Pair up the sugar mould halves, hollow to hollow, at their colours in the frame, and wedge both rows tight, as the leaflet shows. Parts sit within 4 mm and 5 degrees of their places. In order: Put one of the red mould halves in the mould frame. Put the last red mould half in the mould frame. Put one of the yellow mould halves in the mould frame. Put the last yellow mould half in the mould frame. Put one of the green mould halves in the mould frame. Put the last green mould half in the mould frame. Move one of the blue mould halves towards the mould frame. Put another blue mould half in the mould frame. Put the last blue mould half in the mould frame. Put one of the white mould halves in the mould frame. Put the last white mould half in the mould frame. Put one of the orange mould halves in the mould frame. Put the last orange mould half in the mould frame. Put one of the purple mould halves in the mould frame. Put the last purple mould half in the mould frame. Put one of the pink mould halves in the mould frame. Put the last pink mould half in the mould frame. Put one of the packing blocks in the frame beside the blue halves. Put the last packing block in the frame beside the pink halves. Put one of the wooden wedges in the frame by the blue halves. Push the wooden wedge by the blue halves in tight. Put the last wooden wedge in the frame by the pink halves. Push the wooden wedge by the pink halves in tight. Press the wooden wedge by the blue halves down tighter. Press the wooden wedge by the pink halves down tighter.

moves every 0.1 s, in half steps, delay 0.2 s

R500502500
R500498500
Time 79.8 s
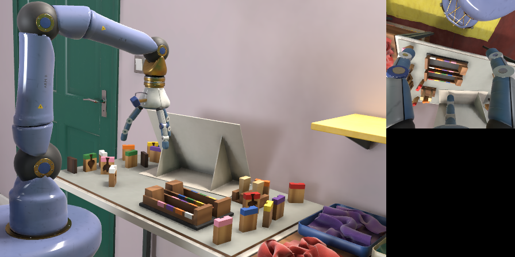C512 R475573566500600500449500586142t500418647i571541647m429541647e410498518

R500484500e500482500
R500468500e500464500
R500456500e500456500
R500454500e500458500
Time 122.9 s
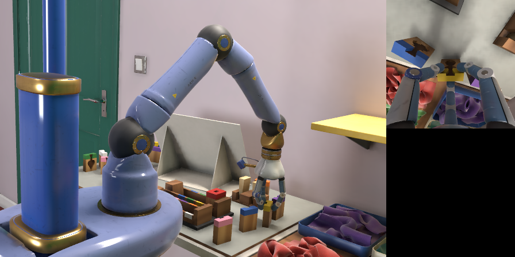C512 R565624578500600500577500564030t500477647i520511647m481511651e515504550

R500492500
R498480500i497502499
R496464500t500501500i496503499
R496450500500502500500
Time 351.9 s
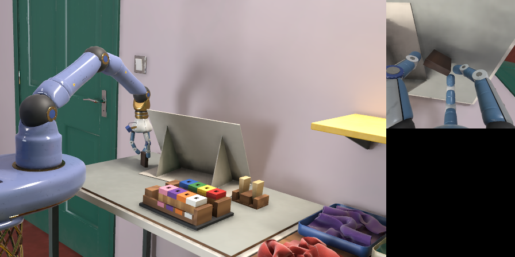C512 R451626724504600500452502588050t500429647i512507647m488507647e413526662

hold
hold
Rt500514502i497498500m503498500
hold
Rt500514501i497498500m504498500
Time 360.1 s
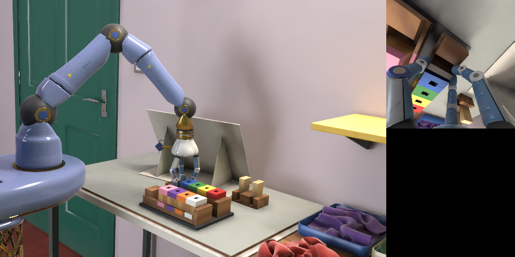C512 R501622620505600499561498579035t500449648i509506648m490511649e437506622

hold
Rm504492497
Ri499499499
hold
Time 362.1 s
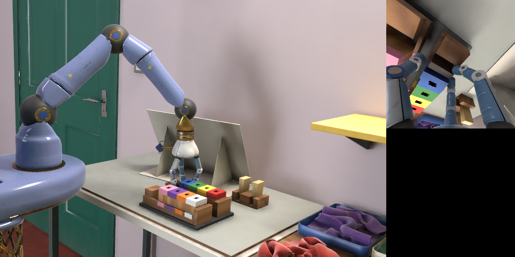C512 R501623620505600499561498579047t500437647i510506646m484512646e437506622

R503504510i509502503m503500498
R503502510i508504503m502500499
R502494508i506507503
R500488506i505509503
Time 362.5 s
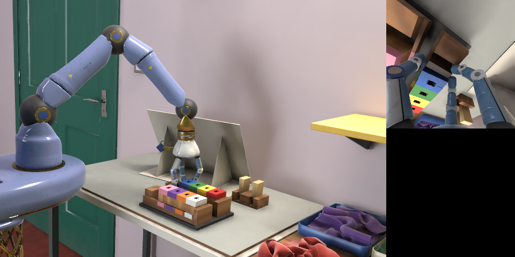C512 R502623621505600499561498579045t500437647i510505646m487512644e437507623

R498482504i503507502
R498476504i499500499e484488503
R498464502i499496498
R498460502t500501499
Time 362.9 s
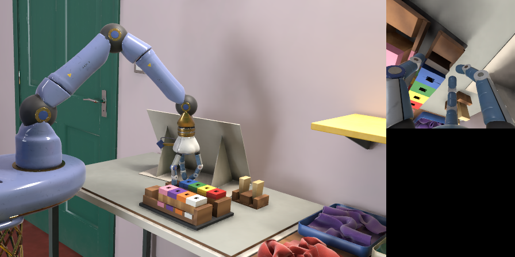C512 R501619622505600499561498579050t500437647i515512649m488512644e435505623

R498474500
hold
hold
hold
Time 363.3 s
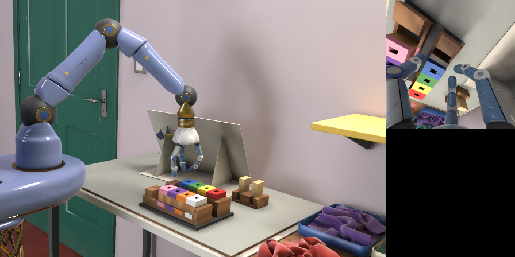C512 R501612623505600499561498579048t500438646i514508647m488512644e432502622

Rt500497500i497498500m502495500
hold
Rt500497500i497498500m502495500
Rt500497500i497498500m503497500
Ri497498500m503497500
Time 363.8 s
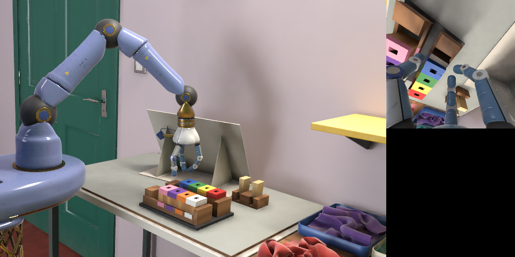C512 R501612623505600499561498579045t500435646i512507647m489508645e432502622

Ri496498499m503498500
Rm503498500
Ri498499500m503498500
hold
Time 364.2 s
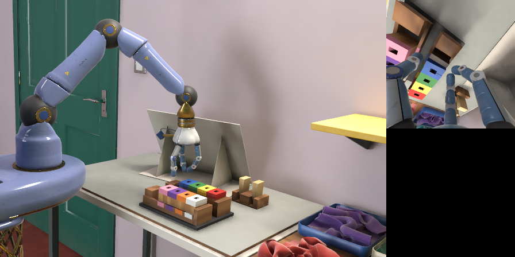C512 R501612623505600499561498579041t500433646i508505647m492505645e432502622

Rm501500501
Rm500500501
hold
Rt500498500
hold
Rt500498500
Rt500498500
Rt500498500
Rt500498500
Rt500498500
Rt500498500
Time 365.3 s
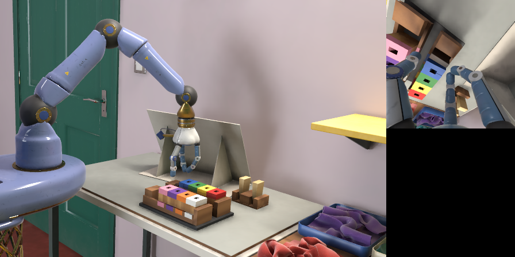C512 R501612623505600499561498579043t500428646i507504647m493504646e432502622

Rt500498500
Rt500498500
Rt500498500
Rt500498500
hold
R498504502
R485502509500494500500
R471500518500488500500
R456500528500484502500
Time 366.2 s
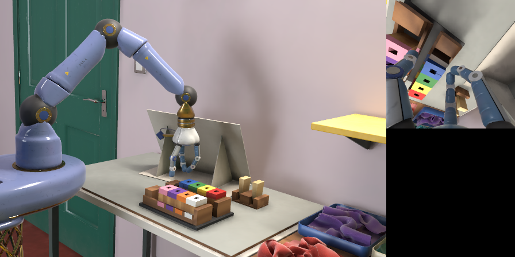C512 R500613623505600499559498580046t500425646i507504647m493504646e431502622

R446500535500480502500
R431496544500474502500
R419492550500470502500
R415494549500470502500
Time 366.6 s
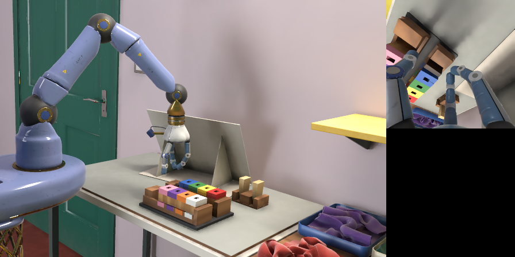C512 R488611631504600500546498589046t500425646i507504647m493504646e424496622

R415498545500468504500
R415500547500468504500
R413502551500468502500
R411502553500468502500e454484501
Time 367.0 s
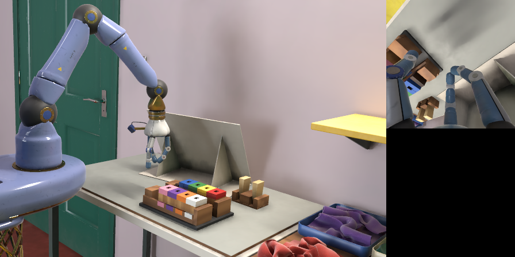C512 R470610641503600500525499597046t500425646i507504647m493504646e413491621

R409504551500468502500
R407506549498468502500
R409506547498468502500
R411506549500468504500
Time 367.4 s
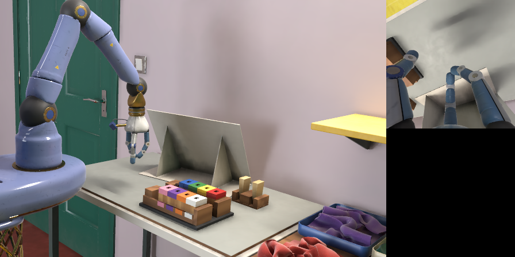C512 R450610652503600500501500600046t500425646i507504647m493504646e403487621

R411506549500468504500
R411504549500468502500
R411502547500468502500
R411504545500468502500
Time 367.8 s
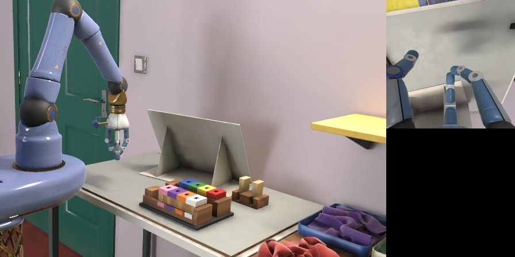C512 R430610663502600500477501597046t500425646i507504647m493504646e396486621

R411508545500468502500
R415510545502468502500
R417510547502468502500
R419508548500468502500
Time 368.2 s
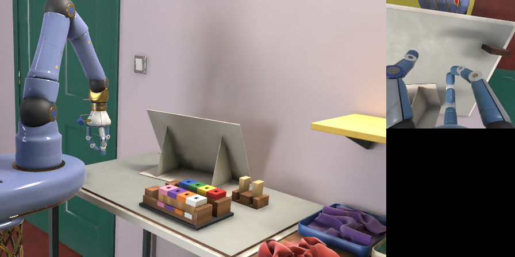C512 R411611672502600500454501589046t500425646i507504647m493504646e391486623

R419508550500468502500
R419510548500472502500
R419514544502474502500e472514531
R432522536502482502500
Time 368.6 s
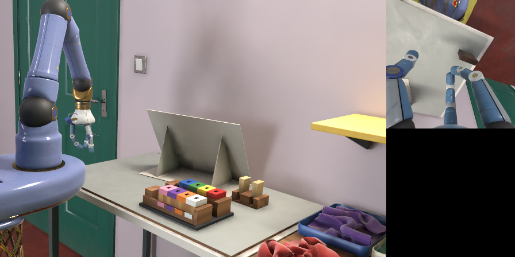C512 R393612682501600500435501576046t500425646i507504647m493504646e386489629

R448528527500490502500
R467530520
R479528513
R488518505
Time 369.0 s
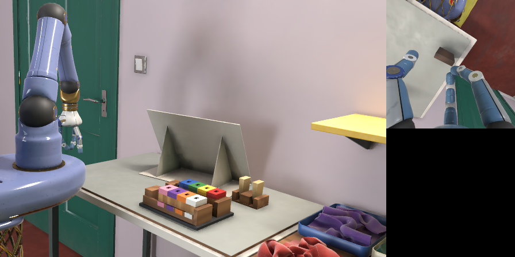C512 R381618689500600499428501570046t500425646i507504647m493504646e382492636

R496508502
hold
hold
R502514498502498500500
R504524498
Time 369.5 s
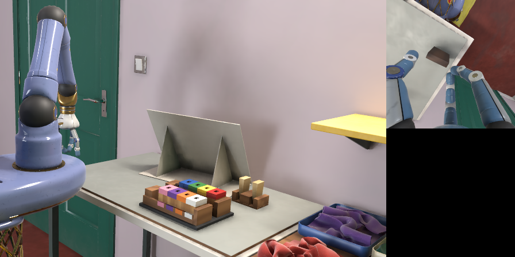C512 R380619690500600500428500570046t500425646i507504647m493504646e381493638

R506526498
R504526500
R500526500
R500524500
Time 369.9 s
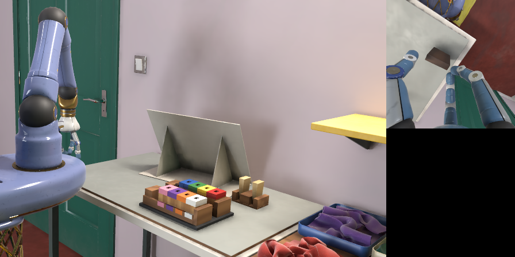C512 R380623689500600501428500569046t500425646i507504647m493504646e382495641

R502520498
R504516498
R502510500
hold
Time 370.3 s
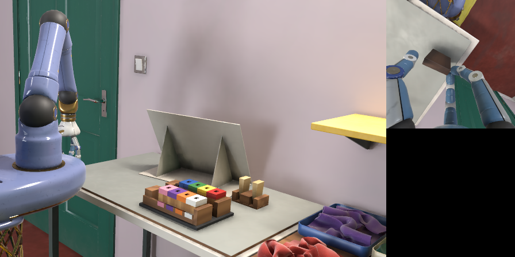C512 R381627689500600501428500569046t500425646i507504647m493504646e382497643

hold
R498504498
hold
hold
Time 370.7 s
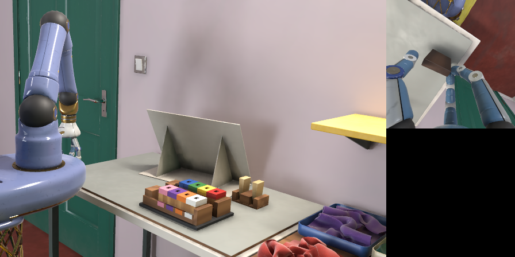C512 R380628689500600501428500569046t500425646i507504647m493504646e382497643

hold
Rt500514502
Rt500514502
Rt500514502
Rt500514501
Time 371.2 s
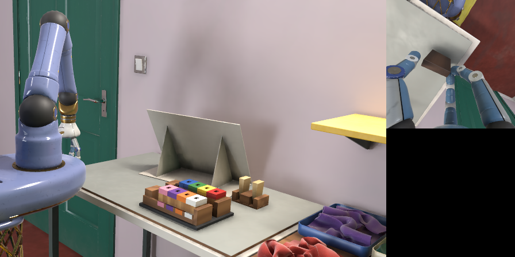C512 R380628689500600501428500569038t500435648i507504647m493504646e382497643

Rt500514500
Rt500514500i499498499m501499500
Rt500514500i499496498m501497500
Rt500514500i500493498m501493499
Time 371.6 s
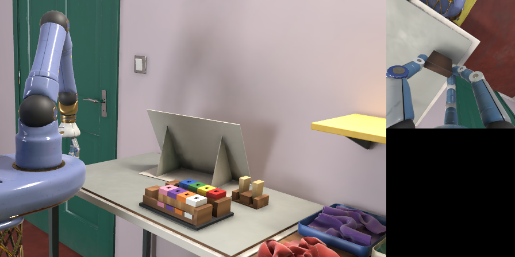C512 R381628689500600501428500569036t500443648i507507648m493507647e382497643

Rt500514499i499492497m503491497
Ri497491496m504491496
hold
hold
